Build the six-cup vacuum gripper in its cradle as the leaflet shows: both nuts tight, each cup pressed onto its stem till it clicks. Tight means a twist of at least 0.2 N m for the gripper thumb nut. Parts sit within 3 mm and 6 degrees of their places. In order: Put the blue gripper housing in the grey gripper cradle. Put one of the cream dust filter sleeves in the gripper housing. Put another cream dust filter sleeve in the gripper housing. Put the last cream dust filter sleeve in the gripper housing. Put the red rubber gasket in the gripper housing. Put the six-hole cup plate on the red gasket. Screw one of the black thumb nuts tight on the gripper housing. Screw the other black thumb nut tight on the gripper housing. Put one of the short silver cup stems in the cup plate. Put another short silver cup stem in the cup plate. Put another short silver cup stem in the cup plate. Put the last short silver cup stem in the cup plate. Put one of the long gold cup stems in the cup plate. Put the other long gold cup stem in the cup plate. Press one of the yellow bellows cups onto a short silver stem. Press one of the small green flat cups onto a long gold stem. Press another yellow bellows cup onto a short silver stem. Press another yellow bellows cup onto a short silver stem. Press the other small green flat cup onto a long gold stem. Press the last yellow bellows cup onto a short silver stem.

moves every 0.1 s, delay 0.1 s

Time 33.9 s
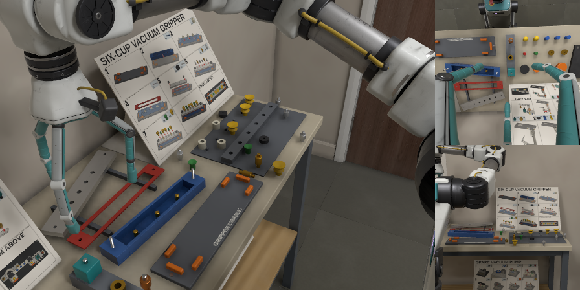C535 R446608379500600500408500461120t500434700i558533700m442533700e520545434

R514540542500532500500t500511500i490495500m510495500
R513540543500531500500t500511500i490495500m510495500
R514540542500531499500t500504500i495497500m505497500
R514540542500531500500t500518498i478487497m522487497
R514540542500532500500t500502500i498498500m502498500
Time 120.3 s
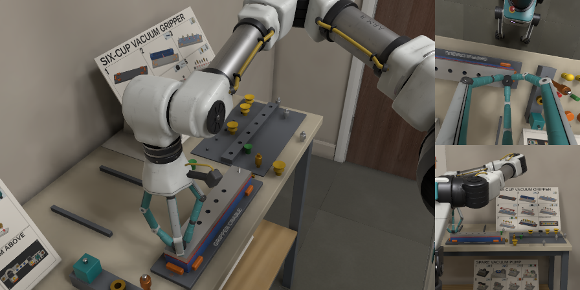C535 R477645384504600497412503453021t500483700i514508700m485508699e535552450

R500498499503567498500t500517494i480489491m520488492
R501498499503568499500t500518494i479488491m521487491e502488498
R501499499503568499500t500516494i481490492m519488492
R500498499503568499500t500518494i478489491m520487491e502489497
R500498499502567498500e501489496
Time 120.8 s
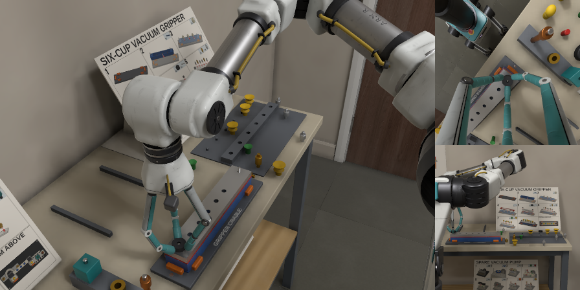C535 R477646384504600498410505544021t500483699i515508700m485509699e536548449

R500498499502567498500
R500498499503567498500t500515495i482490493m517489493e502487496
R501498498503568498500t500512496i485492494m514490494
R501498498503564498500t500514495i483490493m517489493e501485494
R501498499502544499500t500513496i484491494m516490494
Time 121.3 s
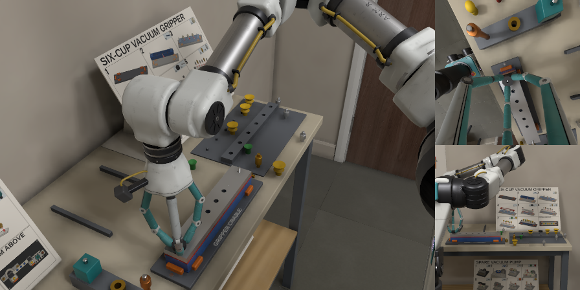C535 R476646384504600497503503600021t500484699i515508699m485509699e536541446

R501498499501522500500i484491494m515490494
Ri484492494
Rt500512496
hold
hold
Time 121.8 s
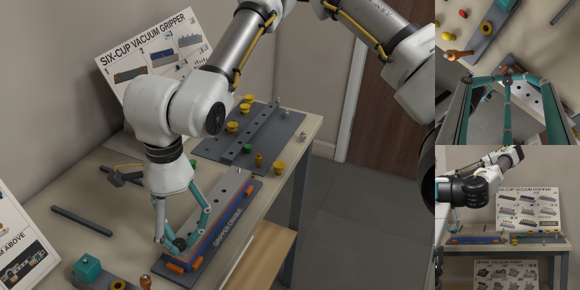C535 R476646384504600497531501595021t500483699i515508700m485509699e536539445

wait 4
R501498499500497500500t500506498i492496497m507495497
R501498499500490500500t500501500i500500501m500500501
R501498499499471500500t500499500i501500500m499501500
R501498499498452501500t500499500i501501500m499501500
R501499499497439501500t500498499i502500499m499501499e501514507
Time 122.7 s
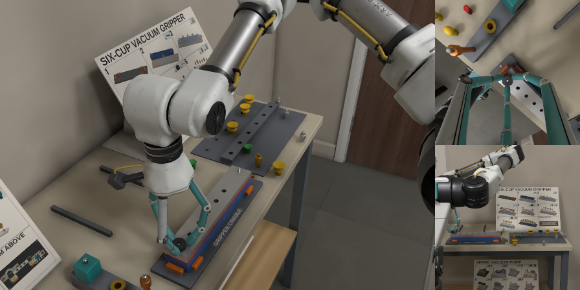C535 R477645385504600497510502599025t500481700i516510700m484509700e536542447

R501499499497434502500t500498500i502501500m498502500
R500499498498433502500t500496500i504502500m497502500
R500499498498433502500i503502500m497502500e501513506
R500499499497433502500
R500499499497432502500
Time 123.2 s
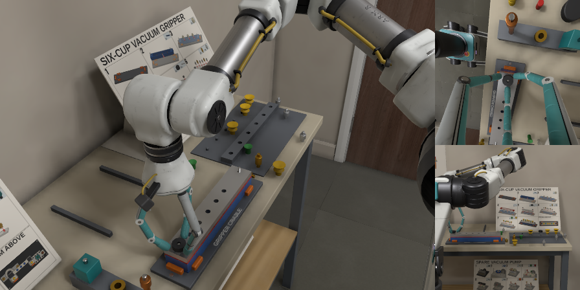C535 R477645385504600497421505561034t500477700i520512700m480511699e536547449

R500499499497432502500e500513504
R500499499498432502500
R501499498498433502500
R501499499498433502500e501511504
R501499499497433501500
